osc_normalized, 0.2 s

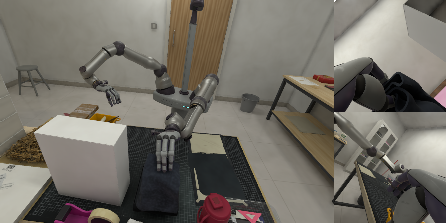R 500 -304 120, 12 55 -83, 18 81 56, 76, tips 17 5 137, 27 97 138, 6 98 137, -16 98 134. L 925 228 222, 81 31 -50, -52 -1 -85, 5, tips 16 -37 138, 23 -59 139, 6 -59 140, -12 -53 134. Camera 1281 368 654, -81 -31 -50, -40 91 7

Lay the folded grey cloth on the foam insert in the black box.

[0.000, 0.000, 0.000, 0.000, 0.000, 0.000, -0.45, 0.000, 0.000, 0.000, 0.000, 0.000, 0.000, 0.000, 0.000, 0.000, 0.000, 0.000, 0.000, 0.002, 0.006, -0.050, 0.000, 0.000, 0.000, 1.00, 0.000, 0.000, 0.000, 0.000, 0.000, 0.000, 0.000, 0.000, 0.000, 0.000, 0.000, 0.000]
